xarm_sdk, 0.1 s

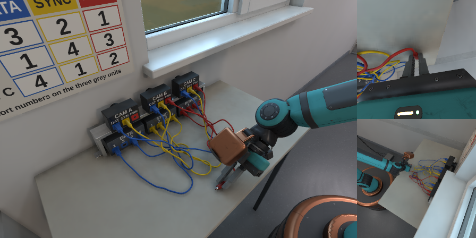R 350 445 18, -15 70 -69, -98 -21 0, 12. Camera 131 655 506, 70 -26 -66, -37 -93 -3
arm.set_servo_cartesian([349.9, 444.9, 17.8, 179.9, 46.1, -78.0])
arm.set_gripper_position(89)

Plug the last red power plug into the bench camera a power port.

arm.set_servo_cartesian([356.6, 449.9, 39.1, 180.0, 46.2, -79.4])
arm.set_gripper_position(0)
